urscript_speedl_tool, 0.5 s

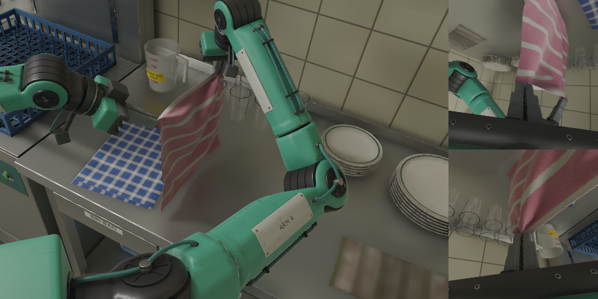R 36 528 828, -11 89 43, -97 0 -24, 2. L -102 527 617, 76 58 29, -35 -1 94, 3. Camera 831, 6 69 72, 100 -9 0

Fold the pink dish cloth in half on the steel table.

speedl(in_tool([-0.037, 0.063, 0.015, -0.06, 0.00, -0.12]), a=5) # right
rq_move(246) # right
speedl(in_tool([0.020, 0.020, -0.033, -0.08, 0.00, -0.06]), a=5) # left
rq_move(245) # left
